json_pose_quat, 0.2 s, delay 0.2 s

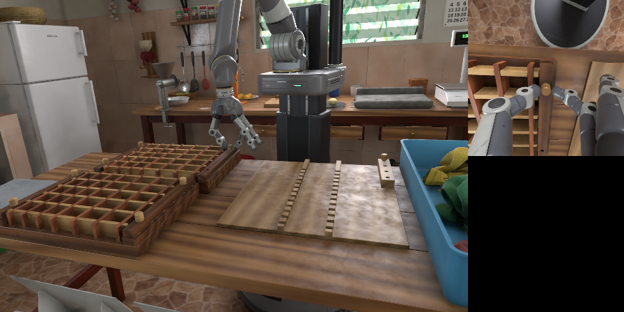R 386 -78 85, -2 2 -100, -27 96 2, 21, tips 0 -23 175, 30 105 172, 0 22 177, -30 98 175. Base. Camera 1355 626 418, -78 -55 -30, -56 82 -6
{"arm": {"position": [0.386, -0.078, 0.085], "rotation": [0.007, 0.136, -0.991, -0.010], "gripper": 0.021, "thumb": [0.000, -0.023, 0.175], "index": [0.030, 0.105, 0.172], "middle": [0.000, 0.022, 0.177], "ring": [-0.030, 0.098, 0.175]}, "base": [0.000, 0.000, 0.000]}

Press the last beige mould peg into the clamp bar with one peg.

{"arm": {"position": [0.386, -0.070, 0.119], "rotation": [0.007, 0.123, -0.992, -0.010], "gripper": 0.025, "thumb": [0.000, -0.025, 0.175], "index": [0.030, 0.112, 0.168], "middle": [0.000, 0.023, 0.178], "ring": [-0.030, 0.112, 0.167]}}
